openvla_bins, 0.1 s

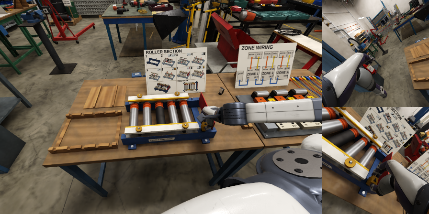R 209 83 653, 0 69 73, -13 -72 68, 21, tips 14 29 124, 23 64 125, 6 64 125, -10 43 56, -22 42 50. L -530 53 183, -19 35 92, 41 88 -25, 96, tips 15 12 123, 21 -106 124, 4 -106 125, -13 -107 122, -28 -104 102. Base. Camera 653, 0 -69 -72

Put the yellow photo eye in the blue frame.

128 129 129 128 128 128 16 128 128 128 128 128 128 128 128 128 128 128 128 128 128 128 128 128 128 128 128 128 255 128 128 128 128 128 128 128 128 128 128 128 128 128 128 128 128 128 128
